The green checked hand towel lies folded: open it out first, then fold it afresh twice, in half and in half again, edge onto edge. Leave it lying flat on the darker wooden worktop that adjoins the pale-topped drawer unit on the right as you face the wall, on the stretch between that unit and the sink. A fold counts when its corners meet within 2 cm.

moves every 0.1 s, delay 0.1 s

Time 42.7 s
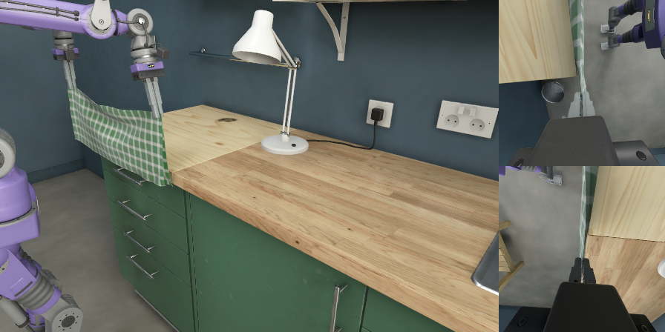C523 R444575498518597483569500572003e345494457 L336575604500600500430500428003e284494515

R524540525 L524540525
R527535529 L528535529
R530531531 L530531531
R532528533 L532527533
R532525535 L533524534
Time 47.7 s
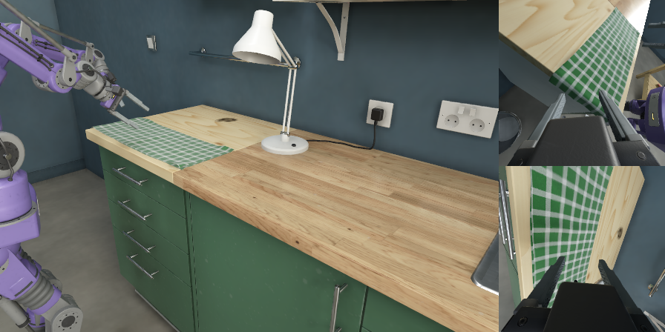C523 R407588564557565551540424552064e349494451 L362595644555568452490448415064e302523578

R468499519511497493500 L500501507488488495500
R469499518511497493500 L500502506488488495500
R470499518511497493500 L500502506488488494500
R470499518511498493503 L501502505488488494503
R469500519510498494500 L501503505489488494500
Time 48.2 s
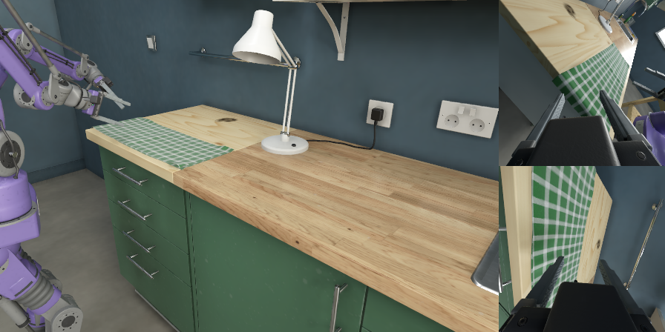C523 R390588574562543565526410535070e352495462 L362596648573550453502430428070e299527583

R468501520508498495500 L501504505489488494500
R467502520507498495500 L501504505488488495500
R467503521507498496500 L500505504488487495500
R468504521506499496500 L501506503488487494500
R470504521506499496500 L502506502488488494500
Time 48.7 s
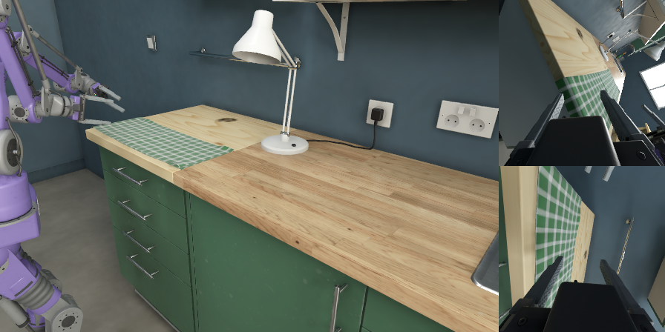C523 R374589584563529572517404524070e349498479 L363598650586534462509417445070e297529585

R472505521506498496500 L502506501488488494500
R474505520506498496500 L502507500489488494500
R474505520506499496500 L502507500489488495500
R474505520506499496500 L502507501488488495500
R474505519506499496500 L501507501488488494500
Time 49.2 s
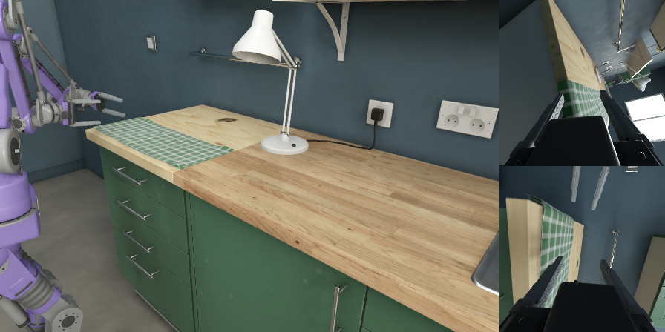C523 R357591597563513576508401511070e338508501 L364602650597516479509405470070e296531586

R474505520505498497500 L502508500488488494500
R473506521505498497500 L502510500488488495500
R472507522505499497500 L503512500489488495500
R470508524504499497500 L503514501489487494500
R472511524503499497500 L503516500489488495500
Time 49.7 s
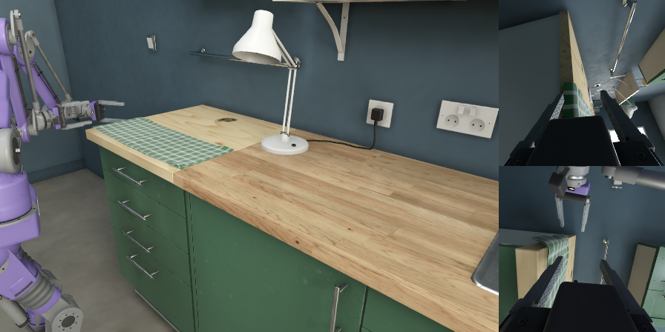C523 R342595609562502578501400502070e328519513 L365608651600502501502400494070e297535589

R484522515 L502512499493493497500
R496532504501500500500 L501508499
R502536498 L501506499
R502534498 L501505499
R501521499 L501503500
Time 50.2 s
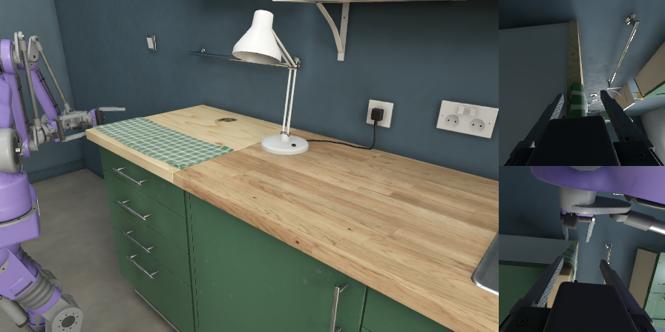C523 R338611612562500579500400500070e322534524 L366613650600500507500400500070e298538590

R500507500
hold
hold
R500500500
hold
hold
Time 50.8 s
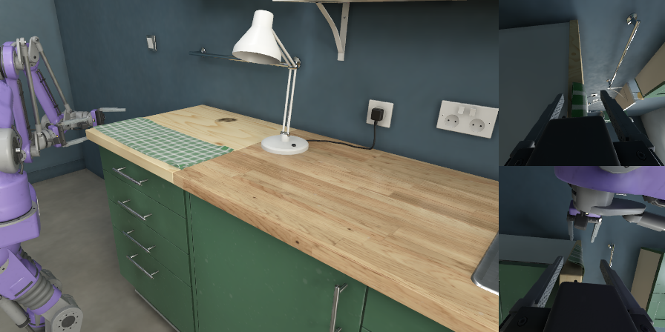C523 R338613612562500579500400500070e322535525 L366613650600500507500400500070e298538590

R500501500 L500500501
hold
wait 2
R502501504493500498490 L505502499500501500490
R503502508486500495478 L510504498500502500480
R504505509484501493500 L513505499500502500500
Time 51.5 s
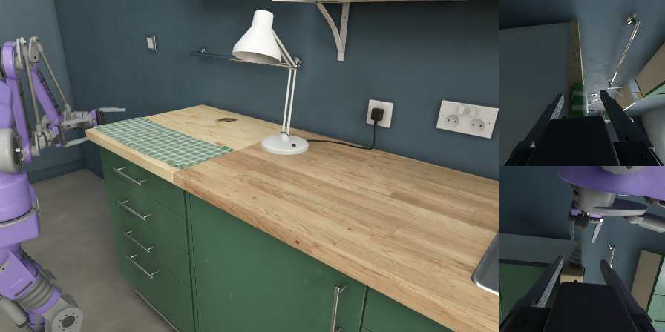C523 R338613614562504578498400507070e323533523 L368614650600500506500400500060e299539591

R504508509484502491472 L513504501500502500495
R505509510486502489500 L514503501500502500500
R506508510488502489500 L515501501500502500500
R507505509492502491500 L514498501
R506500507496501494500 L511496500500501500500
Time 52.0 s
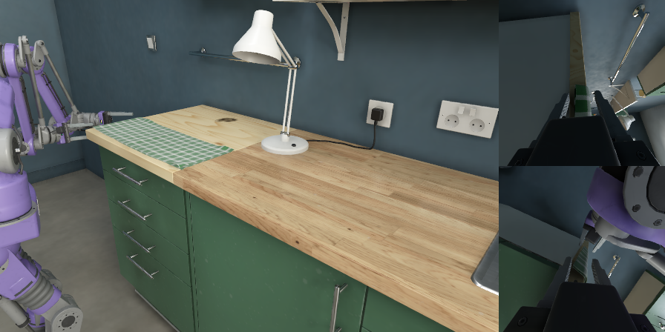C523 R341617618566513574482407532038e324534525 L374615650600500502500400500048e302542591

R503495504500499496500 L505494500
R500491501503498496500 L500493502
R499489500505497496500 L496493504
R499488500506497497500 L495493505500500500494
R501490500508499503500 L496494504500499500500
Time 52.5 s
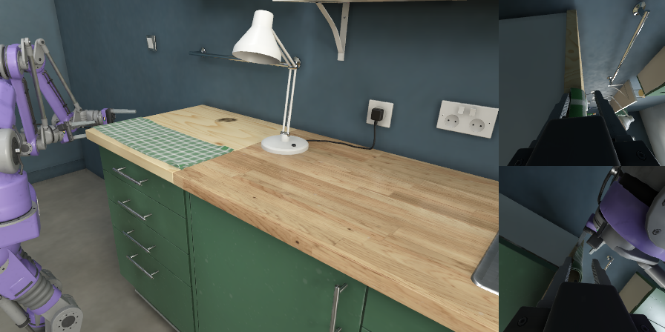C523 R342614620566506575473409531038e325535526 L377612651600500501500400500048e303540590

R502493499511500510500 L498494501500498500488
R503495498513500513500 L501495498500497500500
R503496498513500513500 L504497497500498500482
R502496498512500513500 L505500496500498500500
R502497498511500512500 L504502496500498500500
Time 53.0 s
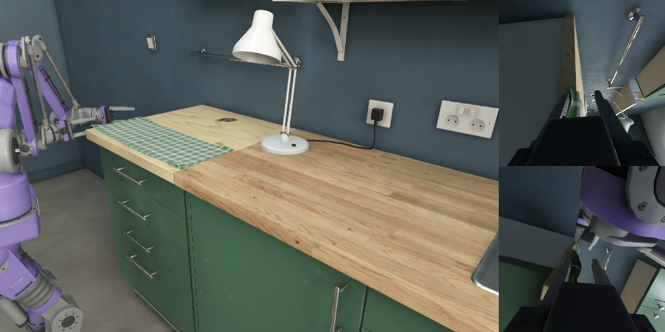C523 R343610620564501576491401509038e326534525 L377609651600500505500400500041e303537588

R501499499507500507500 L502502498
hold
R500500500
R500500500500500500462 L500500500500500500470
hold
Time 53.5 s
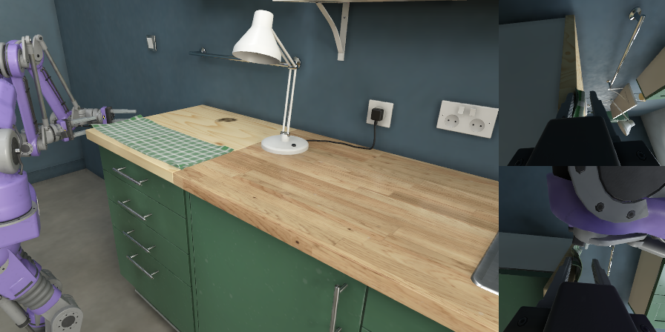C523 R344610619564500577500400500038e326534525 L378610651600500506500400500023e303537588

hold
hold
hold
hold
hold
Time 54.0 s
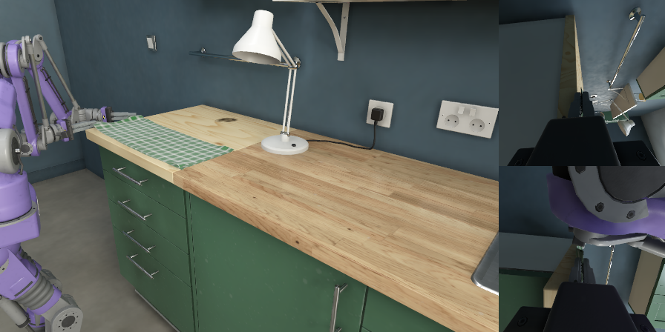C523 R344610619564500577500400500003e326534525 L378610650600500506500400500003e303537588

hold
R506488494505500506500 L506489494504500505500
R513477488511501512500 L513478488509500509500
R518471482513501513500 L518472482510500510500
R520469480513501512500 L520471480509500510500
R522467479514502512500 L523469478509501510500
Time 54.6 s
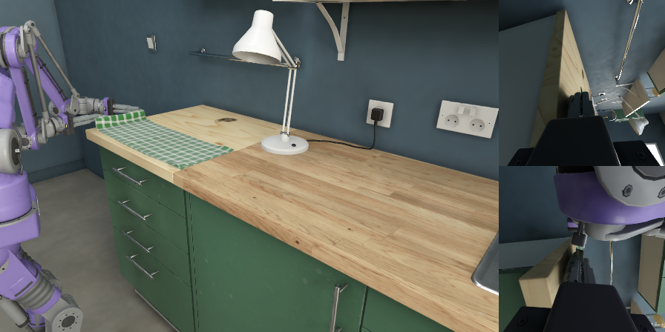C523 R351598612565498576518403483003e331523518 L385599644599514507515402487003e305521575

R525466477514503512500 L525468476508501509500
R527465475513503512500 L527466475508501508500
R527464474513503512500 L527466474508501508500
R527465474514503512500 L527466474508500509500
R526465474514503512500 L527466475508500509500
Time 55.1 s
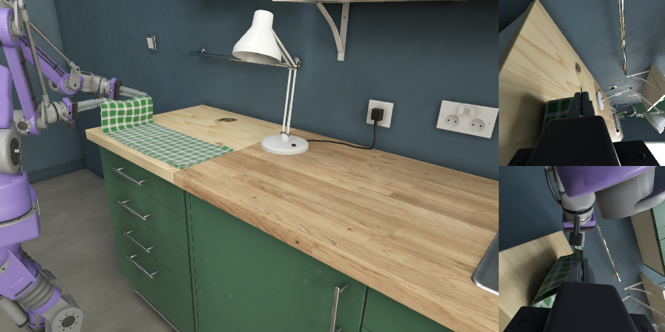C523 R365579599570495571538418458003e340508501 L399580630595530509531409471003e303504552

R526465474514503512500 L526466475508501508500
R527466475514503512500 L526466475508501508500
R527466475513503511500 L527466475508501509500
R526465474513503511500 L527466475508501509500
R526465474514503512500 L526466475508500508500
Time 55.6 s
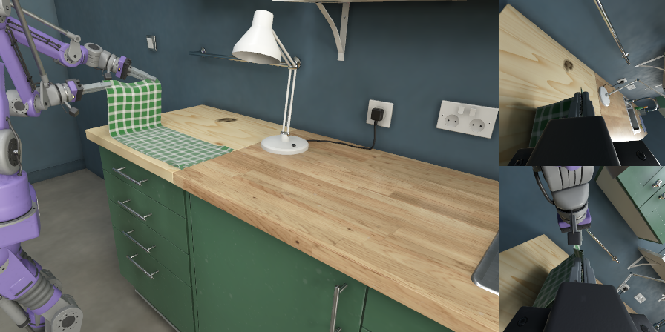C523 R380559584575495566551442437003e349496475 L414561616589544512545421458003e298497533

R526466475514503512500 L526466475508500508500
R526466475513503511500 L526466475508501508500
R527467475513503511500 L526467475507501508500
R527473474514503511500 L527473475507501509500
R527481474514503511500 L527481475508501509500
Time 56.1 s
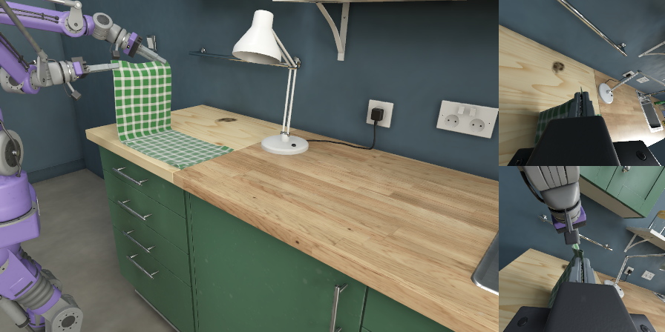C523 R393543571579497561557469424003e353495449 L427545603582555518555435448003e295496528

R526492475512505512500 L526493476507501507500
R525504476511507513500 L525504477506501506500
R525515476510508513500 L524514477505500506500
R525522476509509513500 L524522477505500506500
R524526476509509513500 L524526477505501506500
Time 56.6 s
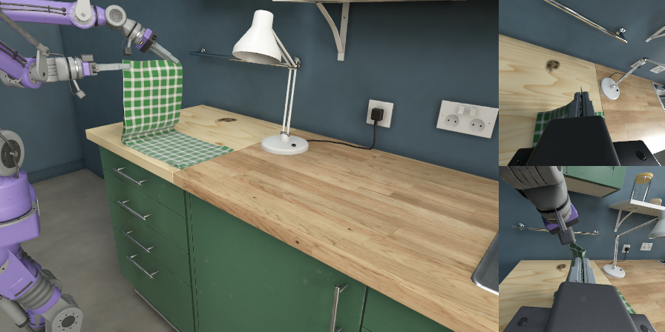C523 R407544557586503551551500414003e350497434 L441546589574563524562450440003e301497528

R524528476509509514500 L524527477505501507500
R525529476509509514500 L524528477504500507500
R524528476509509514500 L524528477504500506500
R524528476509508514500 L524527477505500506500
R524529476509508514500 L524527477505500507500
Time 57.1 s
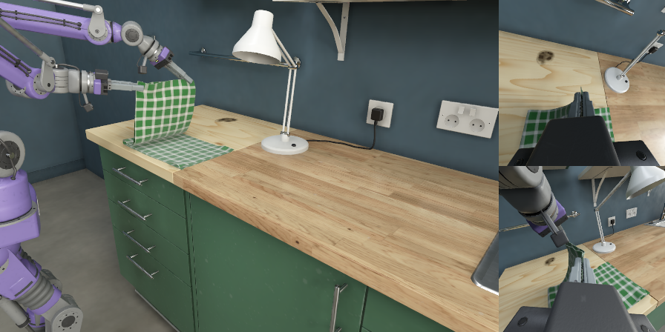C523 R421559544591518538533527410003e346497435 L454561576567568530567463435003e313500530

R523529476508509513500 L524528477505501507500
R523530477508508514500 L524529477505501506500
R525533476508507515500 L525531476505500507500
R525535474507506516500 L526533474505500507500
R525536474507505517500 L527535474505500507500
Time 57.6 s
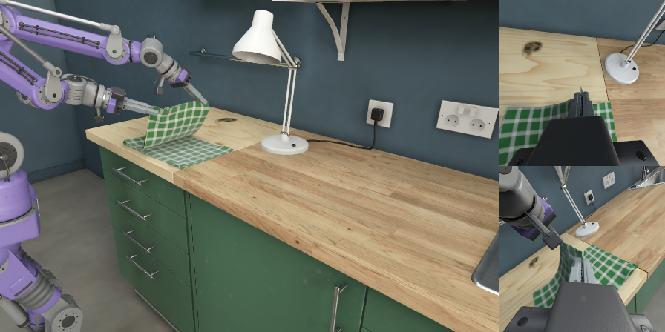C523 R434576531588537530510548413003e341496440 L468577563558573537570479432003e329508528

R525536474507504517500 L527535475505500507500
R525536474507504516500 L527535475505500507500
R524536475507505516500 L526534476505500507500
R521533478506504514500 L523531478504500506500
R518529481504503512500 L521528481503501504500
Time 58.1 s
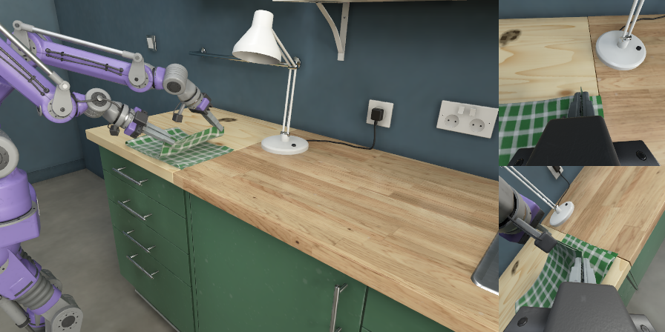C523 R448596517576557530487560421003e342494453 L482596549548576544572494431003e349525522

R516527483503502510500 L518525484502501503500
R513524485502501508500 L515521486502500502500
R507515491 L510512492501500501500
L503504498
R498501500
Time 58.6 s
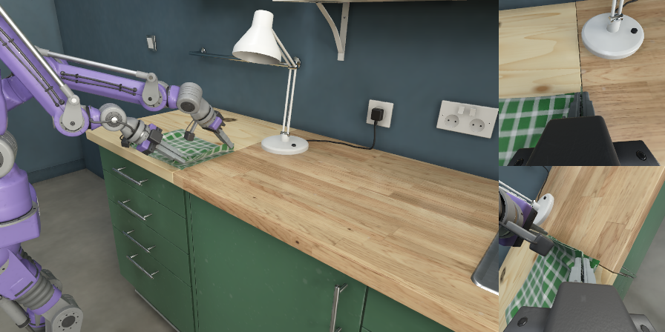C523 R456607509570564532478562424003e356495463 L490607541545577546572500430003e359541517

hold
hold
R499501500
hold
hold
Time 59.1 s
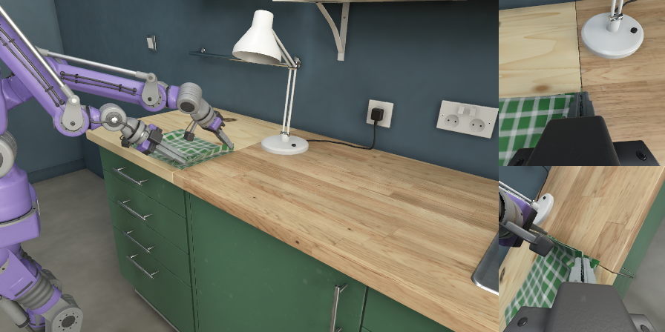C523 R455607509570564532478561424003e356495463 L490607541545577546572500430003e359541517

hold
R489485510498500497500 L490484512499500498500
R478469520496499492500 L480470522498500497500
R472463523494497488500 L473464525496500495500
R474464523493496486500 L474465525496500494500
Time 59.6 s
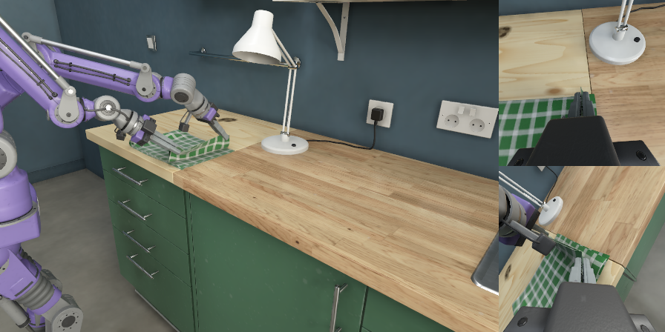C523 R448597516575559530486559421003e344494455 L483597548548576544572494430003e351528521

R476465524493496485500 L476466526495500494500
R476465525493496484500 L476466525495500494500
R474465525493495484500 L474465526495500493500
R473464525493495484500 L473466526495500493500
R474465525493495484500 L473467525495499493500
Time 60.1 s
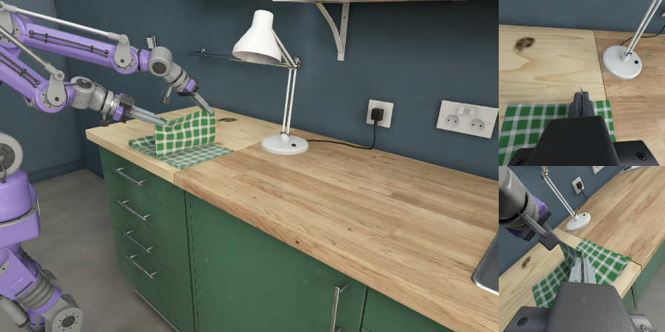C523 R435578529587539529508548413003e339496441 L469579562557574537570480432003e333511527

R475467525493494485500 L475468525495499493500
R476468525493493486500 L476470525495500494500
R476469525492492486500 L475471524496500494500
R475471525492492486500 L475472524496500494500
R475471524492492487500 L475473524495500494500
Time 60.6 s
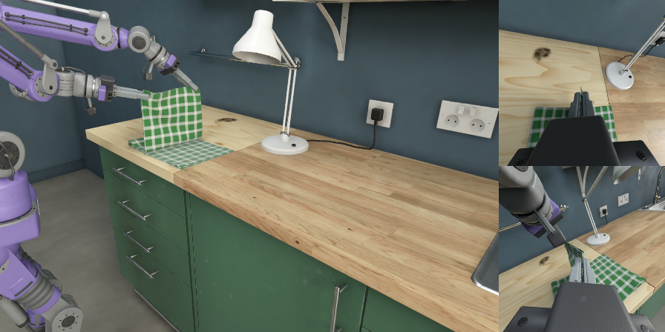C523 R421560543591520537530530409003e345496436 L455562576565570531567466435003e315501529

R476471524492492487500 L475473524495499494500
R475472525492492487500 L474473524496499494500
R475472525492492486500 L474472524496500494500
R475472525492492486500 L475472524496500494500
R475472525491492487500 L475473524496499494500
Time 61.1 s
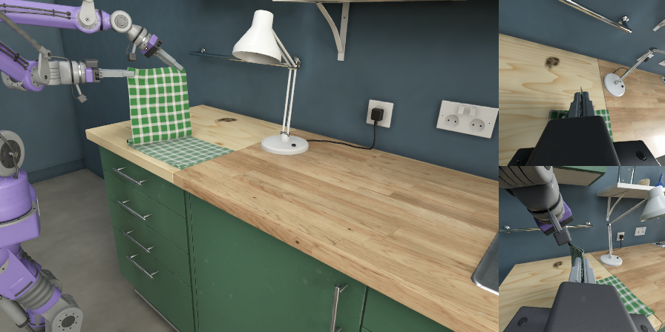C523 R409546555588506547546508412003e349497435 L442548588572565526564454438003e304498529

R478476521493493489500 L479477520496499495500
R497497503499499498500 L497497503499500499500
R517520484506505508500 L516519485503501503500
R527530475509507513500 L526529477505500506500
R527530474509508514500 L526530475505500507500
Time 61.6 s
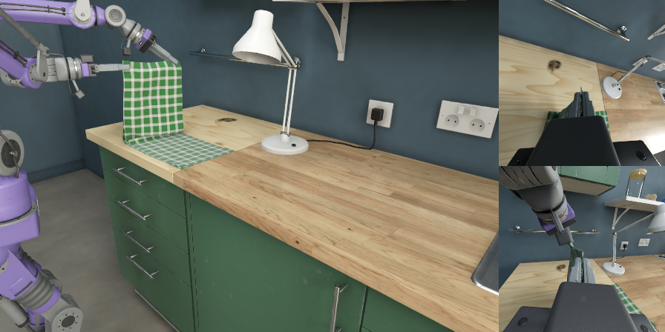C523 R407545557587504549548505413003e351496436 L440547590573564525563452439003e301497528

R525530475508509515500 L525530476504500506500
R524530476508509515500 L524529476504500506500
R524531475509509514500 L524529476505501507500
R525531475509509514500 L525529476505501507500
R524531476509508514500 L525530476505500506500
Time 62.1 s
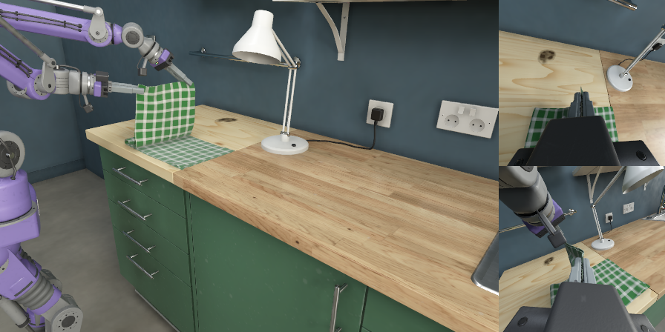C523 R421562543591520536529531410003e346496437 L454563576565570531568466434003e313501529

R524531476509508514500 L524530477505500506500
R524533475508507516500 L525532476504500507500
R525536474507505517500 L526534474505501507500
R526537474507505516500 L526535474505501507500
R525536474507505516500 L526535475505500507500
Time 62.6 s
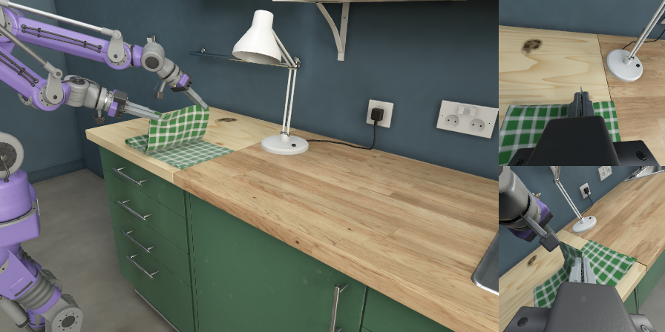C523 R435580529586541530506551414003e341496441 L468581562556574538570481431003e331509528

R524536475507505517500 L526535475505500507500
R524536476507504517500 L525535476505500507500
R521533478506504514500 L523532479505500506500
R518530481504503512500 L520528481503500504500
R516527483503502510500 L518525483502500503500
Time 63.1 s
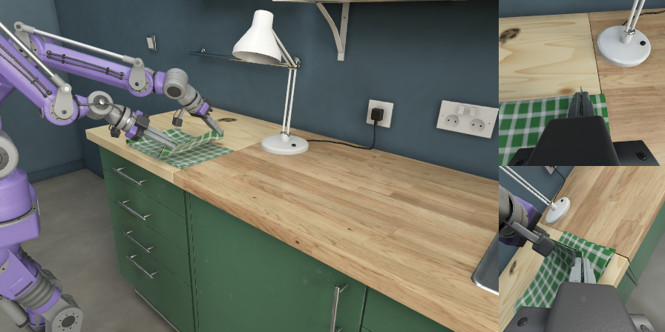C523 R449601515573561531483560422003e347494458 L482601548547576545572497431003e352529521

R514524485503501508500 L515521486502500503500
R508515491 L509513492
R501505497500501502500
hold
hold
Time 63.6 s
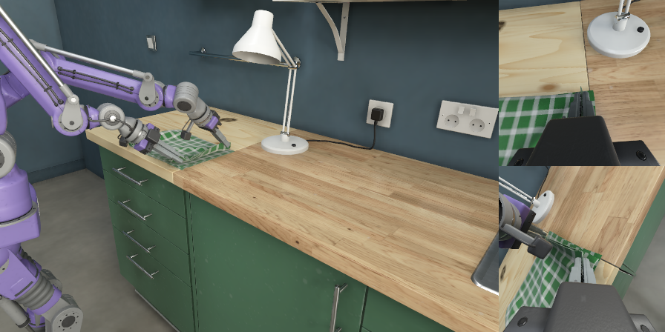C523 R453607511569565532477561424003e355495463 L486607544545577546572500431003e357537518

hold
R500499500499500501510 L502499500500500500510
R499498500499500501511 L503498499500500500517
L503498498
R499498500500500500508 L502499497500500500512
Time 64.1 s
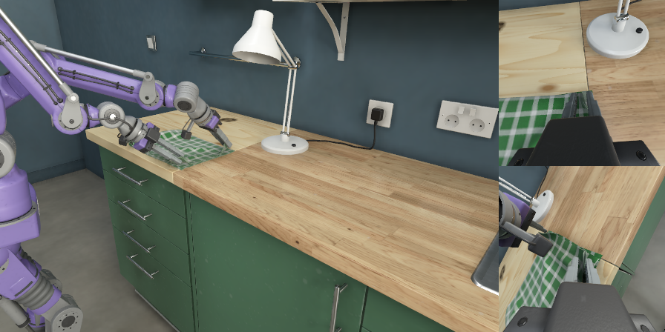C523 R453607511569566531477561424014e354495462 L487606543545577546572500431020e358538518

R500498500 L502499498
R498496499500500499500 L501496497
R491488496499500498500 L496486492498500500500
R485479492497499497500 L489475488496500500500
R483475492495496497500 L480470495495500499500
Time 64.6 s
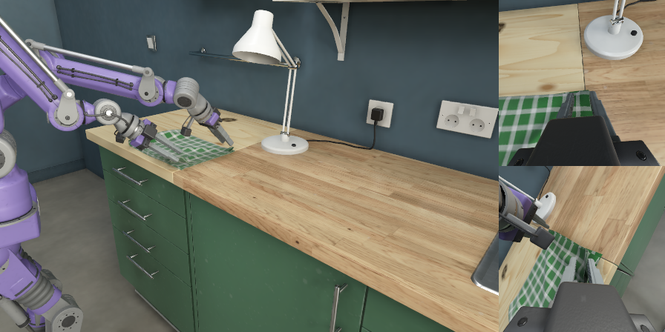C523 R450603510570565531478560423021e349494459 L487602541544578545572499431029e357537517

R486476495494493496504 L474471507494501499500
R492479499493490496500 L470475520494501500500
R497483502492487497506 L467479529494500500500
R498484503491486497500 L466480532493500499500
R498484503491486497500 L466479532494501499500
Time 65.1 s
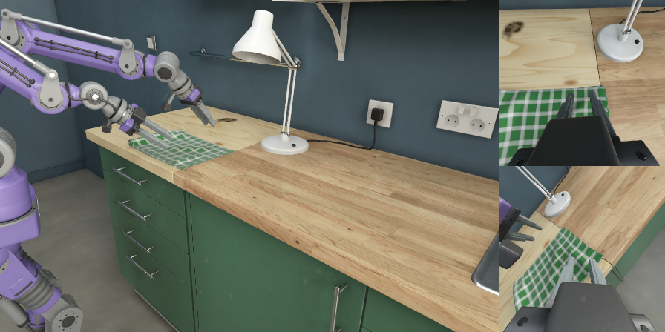C523 R445590509567565535499548412027e327497447 L469587551546582534571489431029e339515524

R497484503492486497500 L466479531494501499500
R498484503492486497503 L465479531494500499500
R500487504492486497500 L464481531494500499500
R503491507492486496500 L463483529494501500500
R507498511492486496500 L459486527496501504500
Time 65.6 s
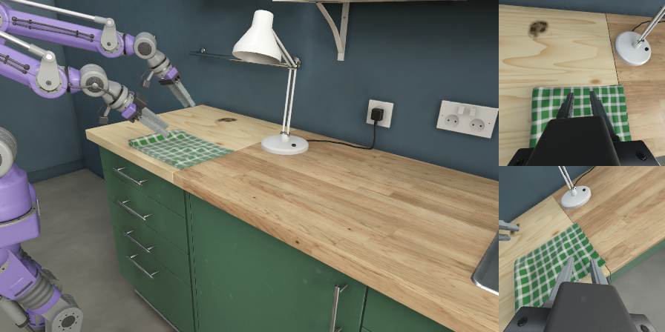C523 R444583511561568542526533409030e322498447 L449576568548585524570480432029e320504530

R512505515491486497500 L455490525498500507500
R516511518491487498500 L453494522499500508500
R518515521492487498500 L451496521499501509500
R519516522492487497500 L450496520499501509500
R519516521492487497500 L450496520499500509500
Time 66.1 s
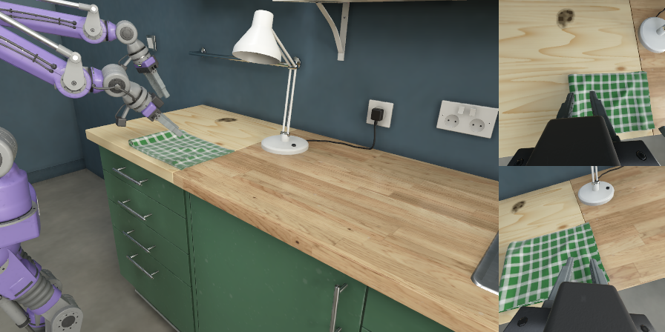C523 R452588520554571545548518414030e336495453 L426572580537591521571487431029e308499530

R518516521492487497500 L450496520499500510500
R519516521492487497500 L450496520498500510500
R519516521492487498500 L451496520498501509500
R517514519492488498500 L454496518499501508500
R510509512495492498500 L471498511500500505500
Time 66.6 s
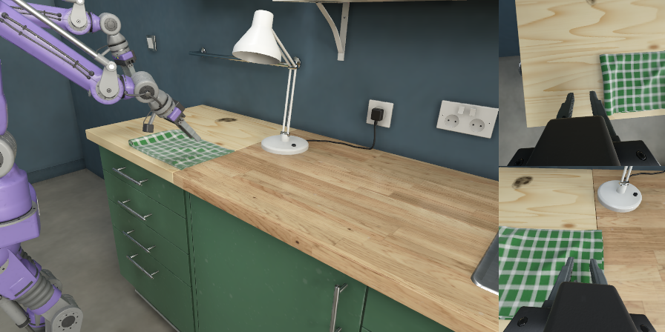C523 R463598533545576546570501429030e360496465 L396570592520596518572498430029e295496526

hold
hold
L500500499500500501500
L500500500
hold
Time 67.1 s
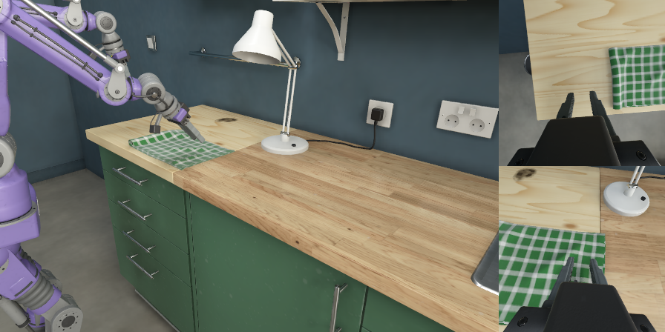C523 R464598534545577546572500431030e361496466 L393569593518597518572500430029e295495526

hold
hold
R500518498
R500534496
R501529497
R502517498
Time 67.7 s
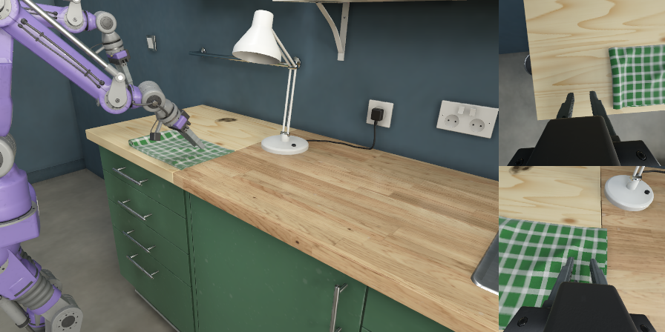C523 R464607533545576546572500430030e368498469 L393570593518597518572500430029e295495526

R508508492
R516502485
R522501481
R525501479
R530501476
